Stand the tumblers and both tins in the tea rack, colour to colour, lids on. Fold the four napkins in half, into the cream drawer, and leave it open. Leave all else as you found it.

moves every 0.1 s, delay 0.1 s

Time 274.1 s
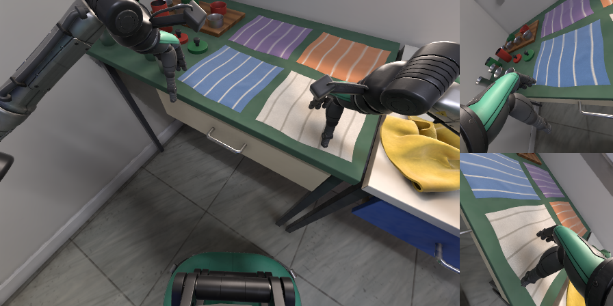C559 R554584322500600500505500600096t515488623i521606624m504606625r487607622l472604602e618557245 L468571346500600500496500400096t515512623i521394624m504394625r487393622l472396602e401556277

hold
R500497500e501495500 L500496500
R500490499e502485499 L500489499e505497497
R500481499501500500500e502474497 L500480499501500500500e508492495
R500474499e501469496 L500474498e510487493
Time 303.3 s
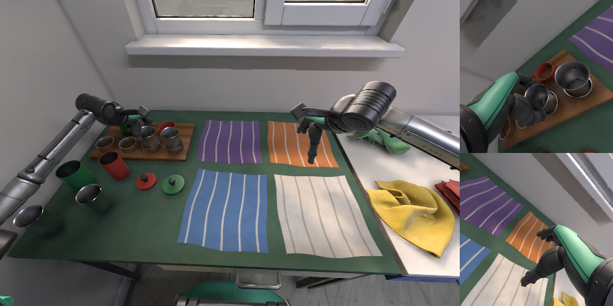C549 R555592339500600500505500600096t515488623i521606624m504606625r487607622l472604602e617556258 L423612370500600500496500400048t514484624i524420625m507423625r490457556l478458551e397576266

hold
L500501500
L500500500
hold
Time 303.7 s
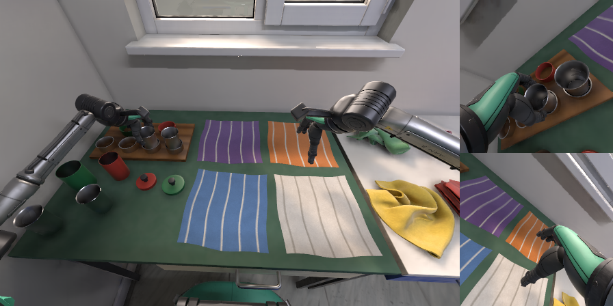C549 R555592339500600500505500600096t515488623i521606624m504606625r487607622l472604602e617556258 L423612370500600500496500400048t515484624i524420625m506423625r490457556l478458551e396576266

hold
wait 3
Lt501493500i499505500m500502500
Lt499500500i500501500m500501500
Lt500501500i500499500m500499500
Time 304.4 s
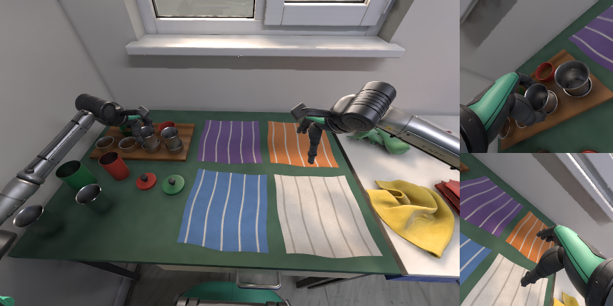C549 R555592339500600500505500600096t515488623i521606624m504606625r487607622l472604602e617556258 L423612370500600500496500400049t515485624i523419625m506422625r490457556l478458551e397576266

Lt500501500i500498500m500498500
Lt501502500i500498500m500497500
Lt501503500i500497500m500497500
Lt500508500i500492500m500491500r500502503l500501501
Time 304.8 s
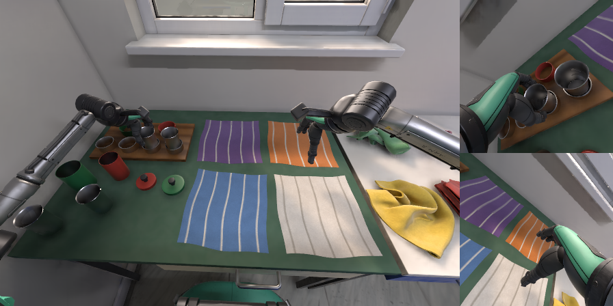C549 R555592339500600500505500600096t515488623i521606624m504606625r487607622l472604602e617556258 L423612370500600500496500400053t515487624i523417625m506420625r490457556l478458551e397576266

Lt500513500i500488500m500487500r500503504l500502505
Lt500512500m500488500r500502506l500501504
hold
Ll500500502
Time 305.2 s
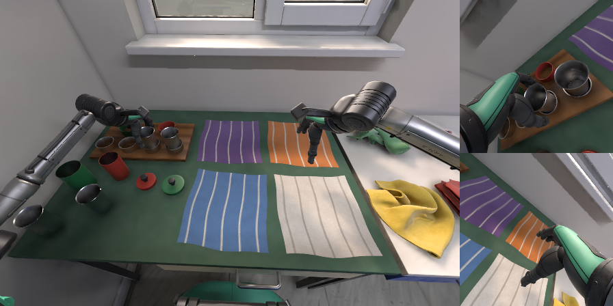C549 R555592339500600500505500600096t515488623i521606624m504606625r487607622l472604602e617556258 L423612370500600500496500400077t515499624i524406625m506407625r490460561l478460555e397576266

Lr500500502
Lr500500502
Lr500500502l501500502
Lr500500502
hold
Ll500501501
L500499500
L500493500
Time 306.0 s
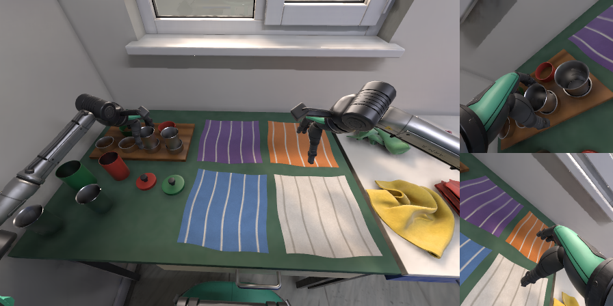C549 R555592339500600500505500600096t515488623i521606624m504606625r487607622l472604602e617556258 L423612370500600500496500400082t515502624i524405625m506405625r490460566l479460559e397576266

L500486500
L500478500
L499473498
L496473491
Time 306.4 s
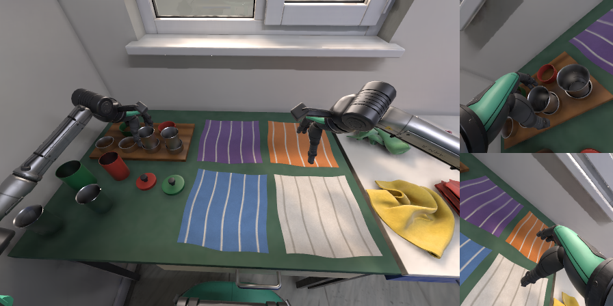C549 R555592339500600500505500600096t515488623i521606624m504606625r487607622l472604602e617556258 L423608370500600500496500400082t515502624i524405625m506405625r490460566l478461559e396575266

L492479481
L488489469
L485496461
L483499456
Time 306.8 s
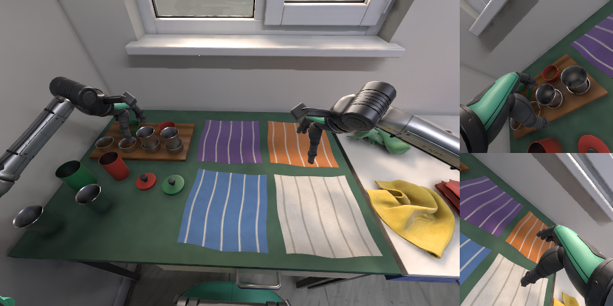C549 R555592339500600500505500600096t515488623i521606624m504606625r487607622l472604602e617556258 L420599363500600500496500400082t515502624i524405625m506405625r490460566l478461559e390572261

L483499454
L483500454e475475453
L484501454e487491453
L485501454e499508452
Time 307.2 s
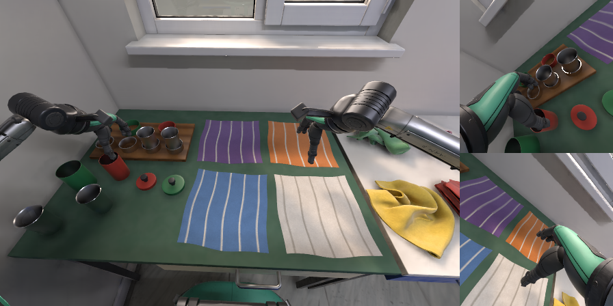C549 R555592339500600500505500600096t515488623i521606624m504606625r487607622l472604602e617556258 L413599343500600501496501400082t515502624i524405625m506405625r490460566l478461559e378564239

L485501453e508518451
L484499453e514519451
L483501454
L483505457
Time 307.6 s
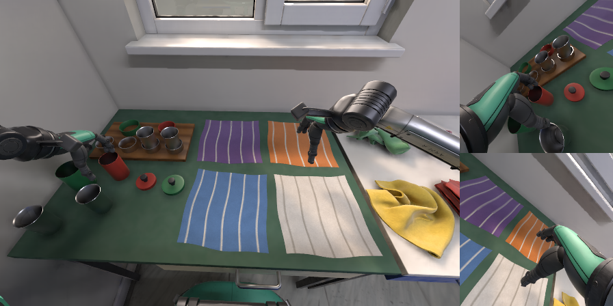C549 R555592339500600500505500600096t515488623i521606624m504606625r487607622l472604602e617556258 L408599327500600501496501400082t515502624i524405625m506405625r490460566l478461559e381570223

L485510463
L490519475
L494526487
L497529496
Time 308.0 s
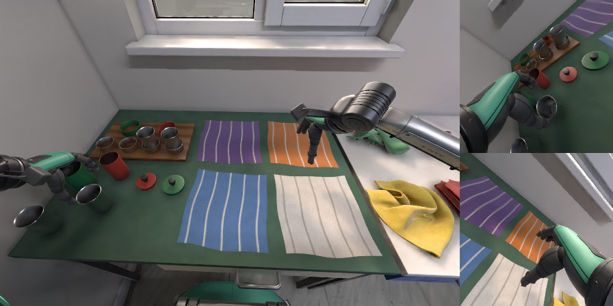C549 R555592339500600500505500600096t515488623i521606624m504606625r487607622l472604602e617556258 L402603313500600501496501400082t515502624i524405625m506405625r490460566l478461559e389576207

L498526499499500500500
L500519500
L500512500
L500506500
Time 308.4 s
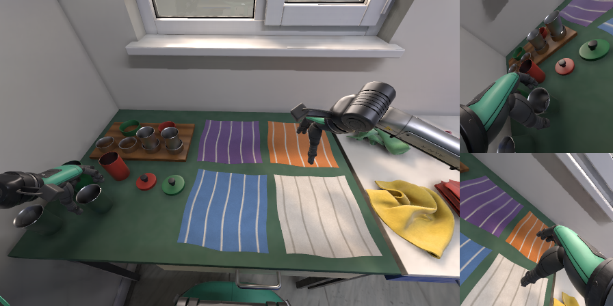C549 R555592339500600500505500600096t515488623i521606624m504606625r487607622l472604602e617556258 L401613311500600500496500400082t515502624i524405625m506405625r490460566l478461559e392577205

hold
hold
hold
Lt500493500i500507500m500505500
Lt500487500i500512500m500511500
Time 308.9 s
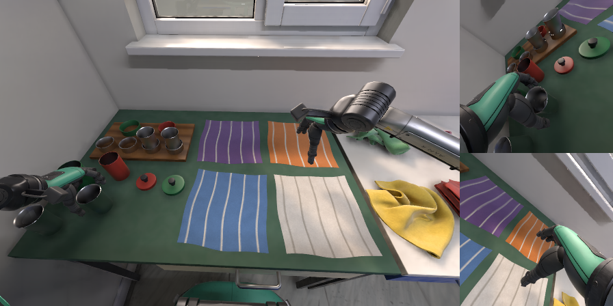C549 R555592339500600500505500600096t515488623i521606624m504606625r487607622l472604602e617556258 L401614312500600500496500400079t515500624i524407625m506406625r490460566l478461559e392577204

Lt500487500i500513500m500512500
Lt500488500i500513500m500512500
Lt499500500i500501500m500504500
Lt500495500i500501500r500500499
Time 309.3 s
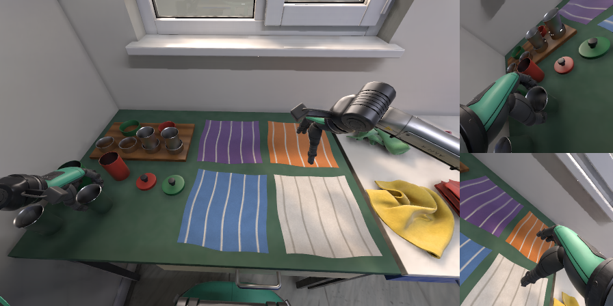C549 R555592339500600500505500600096t515488623i521606624m504606625r487607622l472604602e617556258 L401614312500600500496500400053t515488624i524420625m506420625r490460566l478461559e392577204

Lt501488499i499504500m500502499r500500497l501499498
Lt501483498i499508499m500506498
Lr500500497l501500497
Lt501483498i499512499m500509499r500500497l500500498
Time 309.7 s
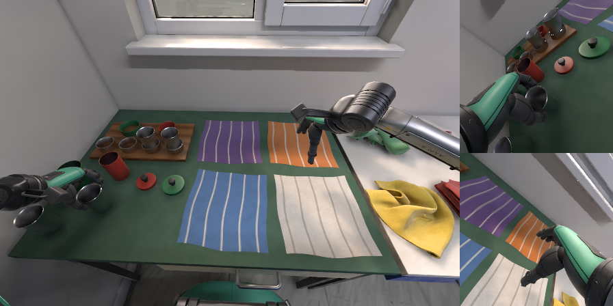C549 R555592339500600500505500600096t515488623i521606624m504606625r487607622l472604602e617556258 L401614311500600500496500400051t515485624i523419625m506420625r490460563l479460557e392577204

Lr500500497l500500498
Lr500500497l500500498
Lr500500497l500499498
L500499500
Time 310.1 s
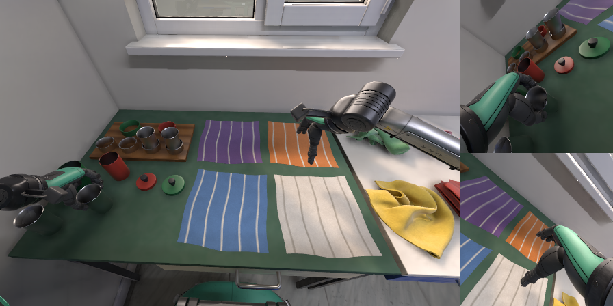C549 R555592339500600500505500600096t515488623i521606624m504606625r487607622l472604602e617556258 L401614312500600500496500400050t515486624i523420625m506421625r490460559l479460554e392577204

L500493500i500510499m500507498r500499498l500499498
L500486501
L500478503
L500472504r499499499l500499499
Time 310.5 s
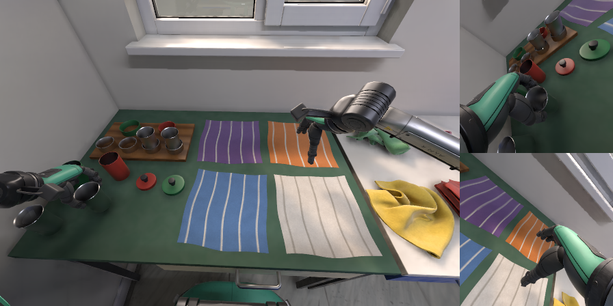C549 R555592339500600500505500600096t515488623i521606624m504606625r487607622l472604602e617556258 L401611312500600500496500400050t515486624i524420625m506421625r491459557l478459552e392577205

L501465507
L501460511
L501460519r500498499l500500499
L501464526
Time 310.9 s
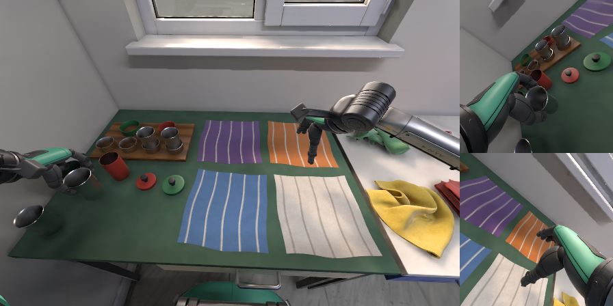C549 R555592339500600500505500600096t515488623i521606624m504606625r487607622l472604602e617556258 L402595317500600500496500400050t515486624i524420625m506421625r490458556l478458551e386573214

L500473533e476474538
L499480538e477467538
L500489543
L501495545
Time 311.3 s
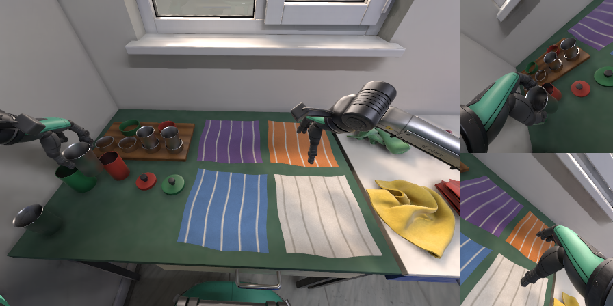C549 R555592339500600500505500600096t515488623i521606624m504606625r487607622l472604602e617556258 L402586329500600499496499400050t515486624i524420625m506421625r490457556l478458551e379565225

L501500535
L500500524
L501500517
L502500516e497474513
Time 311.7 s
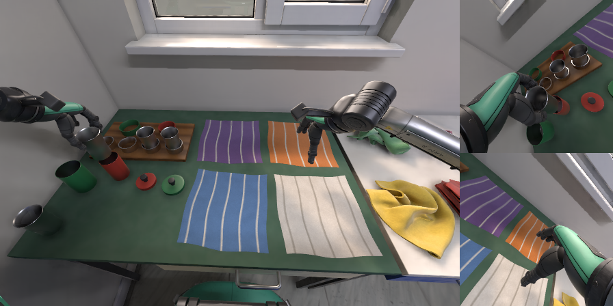C549 R555592339500600500505500600096t515488623i521606624m504606625r487607622l472604602e617556258 L402586342500600499496499400050t515486624i524420625m506421625r490457556l478458551e373549238

L499499516e500487513
L497499517e504514513
L498501525
L499504536
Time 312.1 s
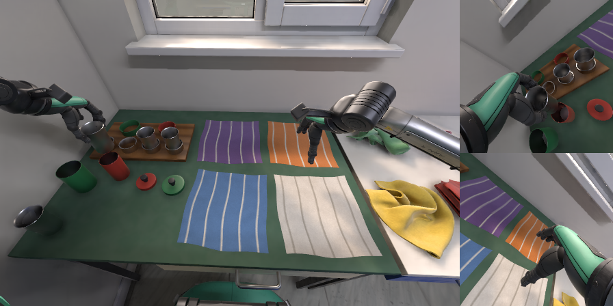C549 R555592339500600500505500600096t515488623i521606624m504606625r487607622l472604602e617556258 L401586349500600499496499400050t515486624i524420625m506421625r490457556l478458551e373544243

L501506545
L502513546
L501520536
L498525525
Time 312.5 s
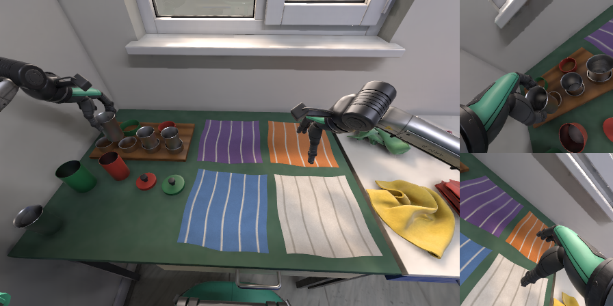C549 R555592339500600500505500600096t515488623i521606624m504606625r487607622l472604602e617556258 L402590365501600499495499400050t515486624i524420625m506421625r490457556l478458551e383560259

L497526513
L497525506
L499520501
L500514500
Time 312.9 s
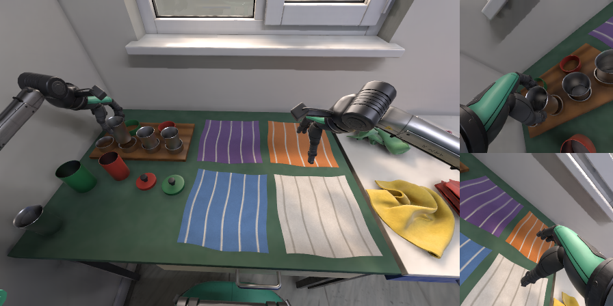C549 R555592339500600500505500600096t515488623i521606624m504606625r487607622l472604602e617556258 L401600371500600499496499400050t515486624i524420625m506421625r490457556l478458551e388565265

L500507499
hold
hold
hold
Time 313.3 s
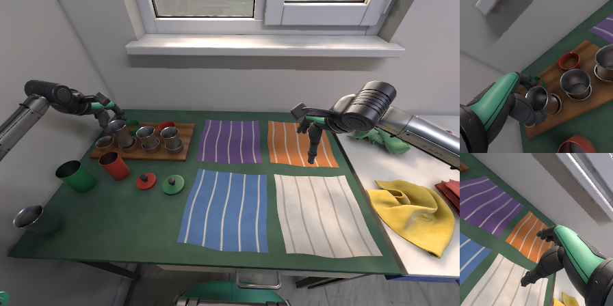C549 R555592339500600500505500600096t515488623i521606624m504606625r487607622l472604602e617556258 L401603371500600500496500400050t515486624i524420625m506421625r490457556l478458551e388566264

L500501501
L501503501
L501506501
L501508500
L500509500
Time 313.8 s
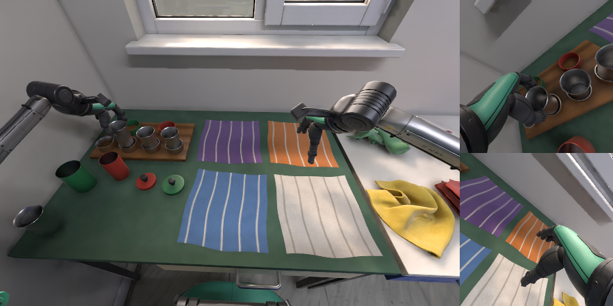C549 R555592339500600500505500600096t515488623i521606624m504606625r487607622l472604602e617556258 L401604371500600500496500400050t515486624i524420625m506421625r490457556l478458551e388566264

L501509500
L501508500
L500509499
L499508499t502483497i498511498m500506499
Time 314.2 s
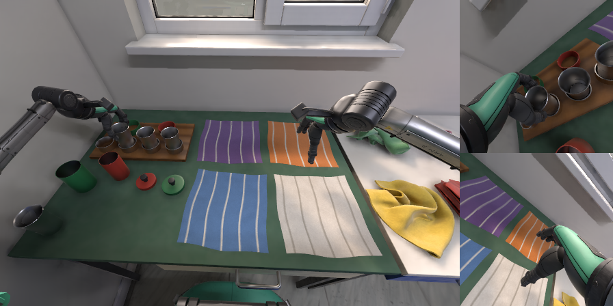C549 R555592339500600500505500600096t515488623i521606624m504606625r487607622l472604602e617556258 L402607372500600500496500400050t515486624i524420625m506421625r490457556l478458551e389567264

hold
hold
hold
hold
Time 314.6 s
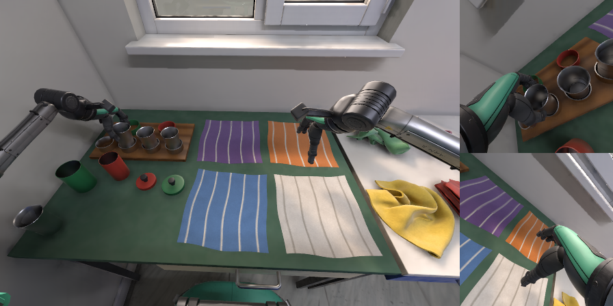C549 R555592339500600500505500600096t515488623i521606624m504606625r487607622l472604602e617556258 L402608372500600500496500400048t515484624i524420625m506422625r490457556l478458551e389568264

hold
L500505499
L500507499
L499508499
L499509499
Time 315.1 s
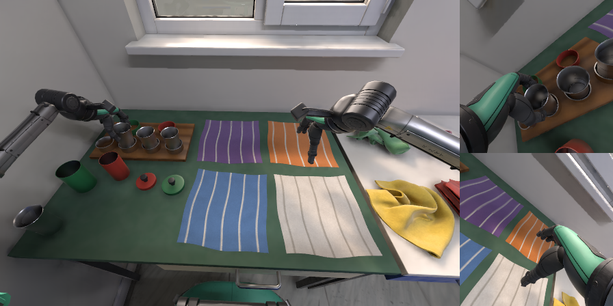C549 R554592339500600500505500600096t515488623i521606624m504606625r487607622l472604602e617556258 L402609372500600500496500400048t515484624i524419625m506422625r490457556l478458551e389568264

L499499499
hold
hold
hold
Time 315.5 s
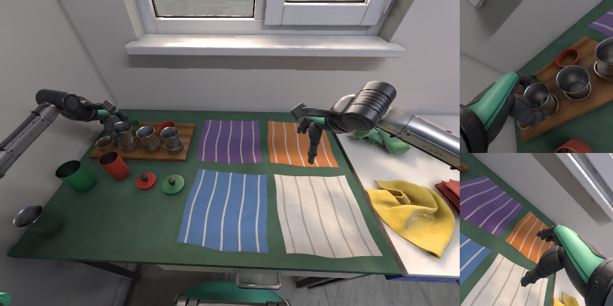C549 R555592339500600500505500600096t515488623i521606624m504606625r487607622l472604602e617556258 L402609371500600500496500400047t516483624i524420625m506422625r490457556l478458551e389568264

hold
hold
L499498499500500499500t501482497i498514498m500506499
L498496499500500497500t501475495i498518498m500509499
L497495499500500496500t501474494m500510498
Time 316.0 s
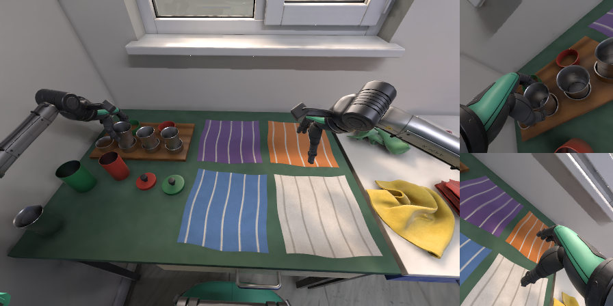C549 R555592339500600500505500600096t515488623i521606624m504606625r487607622l472604602e617556258 L402609371501600500496500400047t516483624i524420625m506423625r490457556l478458551e389568264

L498496499500500495500t502472494i498520497m500512498
L498498499500500494500t503472493
L498499499500500494500m500511497
L498499499500500494500t503473494i498517497m500509498
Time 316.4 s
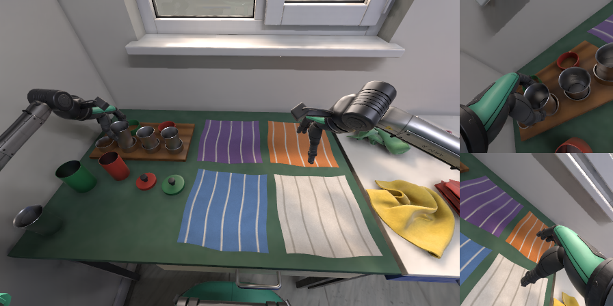C549 R555592339500600500505500600096t515488623i521606624m504606625r487607622l472604602e617556258 L401607371507600499496500400046t514484624i524421625m506424625r490457556l478458551e389568264

L498499499500500494500t503475495m500508498
L497499499500500494500t503476495i499516497
L497499499500500494500t502477495i499515497m500507498
L498499499500500495500t502478496i499514498m500506499
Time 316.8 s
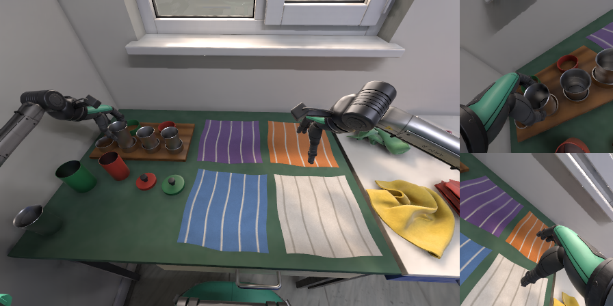C549 R555592339500600500505500600096t515488623i521606624m504606625r487607622l472604602e617556258 L400607371516599499496500400046t515484624i524421625m506424625r490457556l478458551e389568263

L499500499500500497500t502479496i498514498
hold
hold
Lt502478496
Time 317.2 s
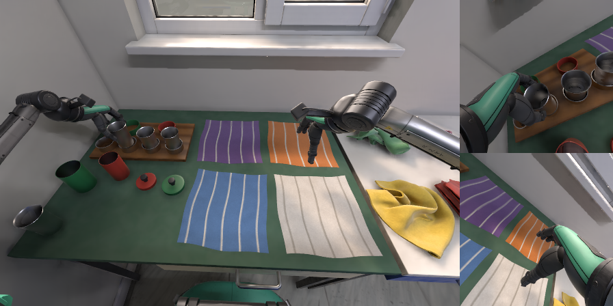C549 R555592339500600500505500600096t515488623i521606624m504606625r487607622l472604602e617556258 L400607371520598500496500400047t514484624i524421625m506423626r490457556l478458551e389568263

L500500500t503477496i498515498m501508498
L500500500501500499500i498516497
L501500500502500499500m500508498
L500500500502500500500t502477495
L500499500502500500500
L500499500502500500500
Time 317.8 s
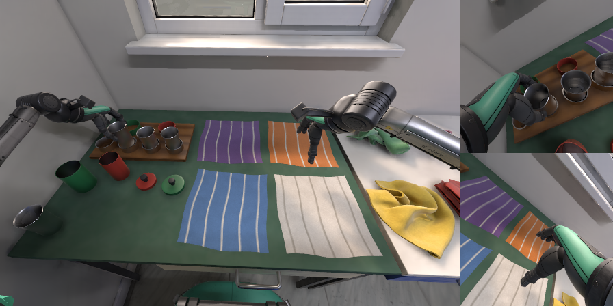C549 R555592339500600500505500600096t515488623i521606624m504606625r487607622l472604602e617556258 L400607371521598502496503400047t515484624i523421625m506424625r490457556l478458551e388568262

L500500499502500500500
L500501499502500500500
L500501499
L500501499501500500500
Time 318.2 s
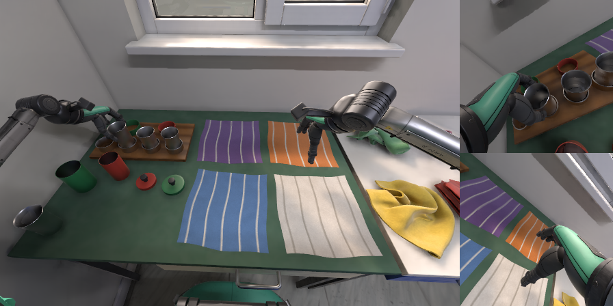C549 R555592339500600500505500600096t515488623i521606624m504606625r487607622l472604602e617556258 L400608371521598504496505400047t515484624i523421625m506424625r490457556l478458551e388569261

L500503500
L500505500
L500506500
L500507500
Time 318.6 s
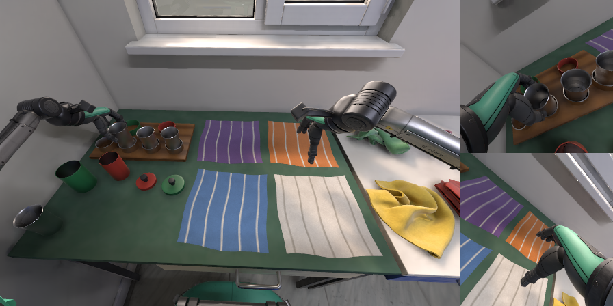C549 R555592339500600500505500600096t515488623i521606624m504606625r487607622l472604602e617556258 L400609371521598505496506400046t515484624i523421625m506424625r490457556l478458551e388569260

L500507500
L500506500
L500505499
L500505500
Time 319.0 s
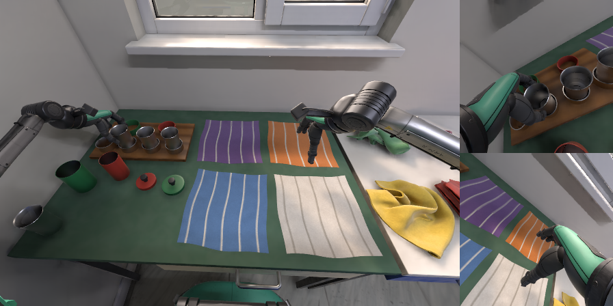C549 R555592339500600500505500600096t515488623i521606624m504606625r487607622l472604602e617556258 L400612371521598505496506400046t515484624i523421625m506424625r490457556l478458551e389570260

L500505500
L501505500
L500505499
L500499500
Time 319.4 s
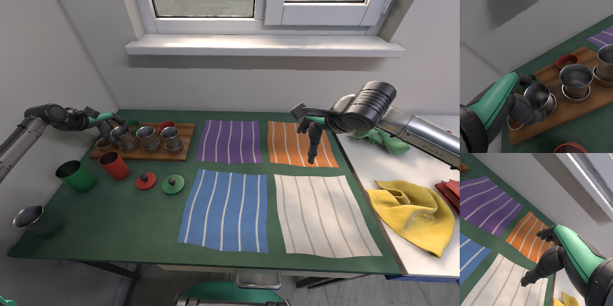C549 R555592339500600500505500600096t515488623i521606624m504606625r487607622l472604602e617556258 L400613371521598505496506400046t515484624i523421625m506424625r490457556l478458551e389571261

hold
hold
Lt501476495
hold
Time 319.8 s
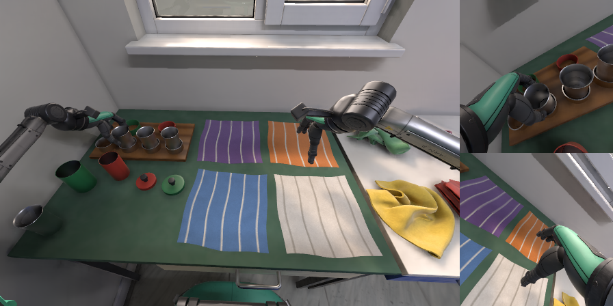C549 R555592339500600500505500600096t515488623i521606624m504606625r487607622l472604602e617556258 L400613371521598505496506400046t515484624i523421625m506424625r490457556l478458551e389571261

hold
L500500499t501487498i499509499m500504499
Lt501499500i500501500m500501500
Lt500501500i500499500m500499500
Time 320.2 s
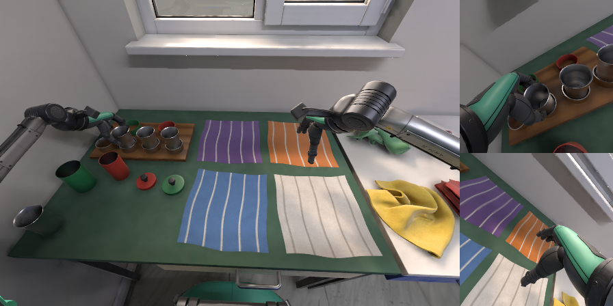C549 R555592339500600500505500600096t515488623i521606624m504606625r487607622l472604602e617556258 L400613371521598505496506400047t514484624i523421625m506424625r490457556l478458551e389571261

Lt500501500i500499500m500499500
Lt500502500i500498500m500498500
Lt500502500i500498500m500498500
Lt500508500i500492500m500491500r500501502l500501501
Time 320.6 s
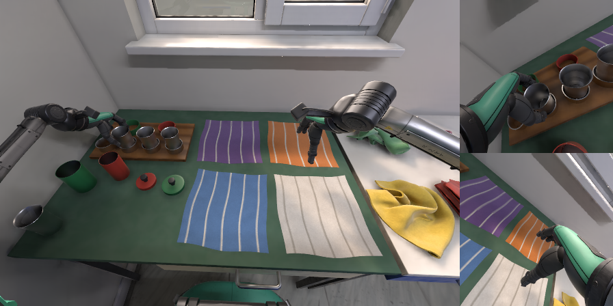C549 R555592339500600500505500600096t515488623i521606624m504606625r487607622l472604602e617556258 L400613371521598505496506400052t515487624i524418625m506421625r490457556l478458551e389571260

Lt500512500i500488500m500487500r500502506l501502505
Lt500512500i500489500m500487500r500501504l501501504
Li500495500r500503504l501502504
Lr500502504l501502503
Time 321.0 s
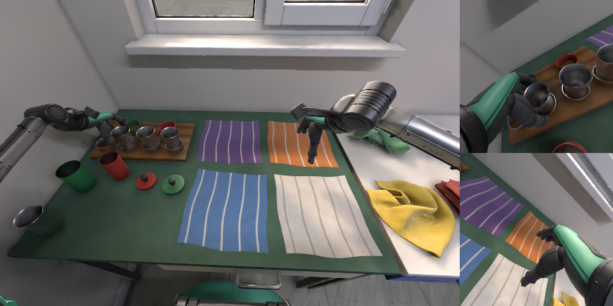C549 R555592339500600500505500600096t515488623i521606624m504606625r487607622l472604602e617556258 L400613371521598505496506400075t515498624i524406626m506409626r490458560l478460555e389571260

Li500501500
Lr500500502l500500502
Lr500500502
hold
Lr500499501l500499501
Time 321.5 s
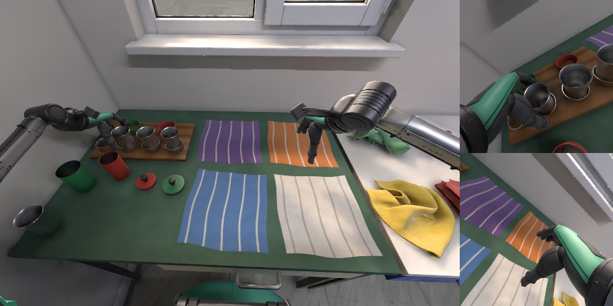C549 R555592339500600500505500600096t515488623i521606624m504606625r487607622l472604602e617556258 L400613371521598505496506400080t515501624i524406625m506405626r490461565l479462559e389571260

hold
L500499500
L500494500
L499487499
L499479499
L499474498
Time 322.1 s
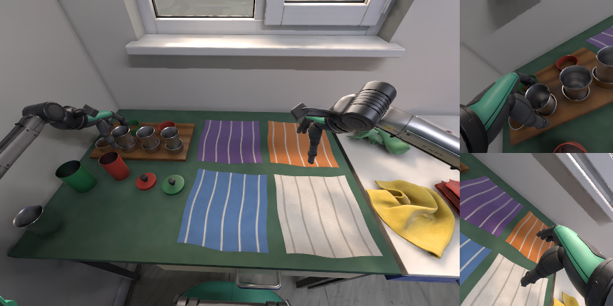C549 R555592339500600500505500600096t515488623i521606624m504606625r487607622l472604602e617556258 L400611371521598505496506400080t515501624i524406625m506405626r490460566l478461559e389570260

L497472493500500502500
L494473484499500505500
L490480471499500508500
L488486463498499510500
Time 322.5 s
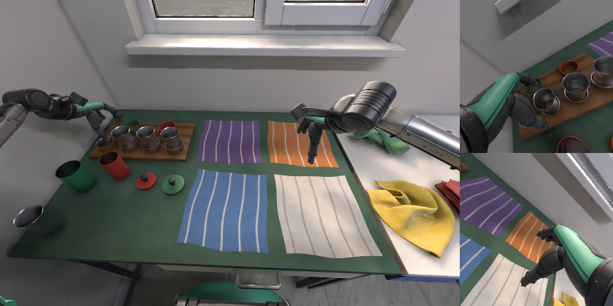C549 R555592339500600500505500600096t515488623i521606624m504606625r487607622l472604602e617556258 L399601368518598505496506400080t515501624i524406625m506405626r490460566l478461559e385566258

L489492461498499510500
L491494465498500510500
L494497467498501509500e485468472
L495499468498501509500e493489474
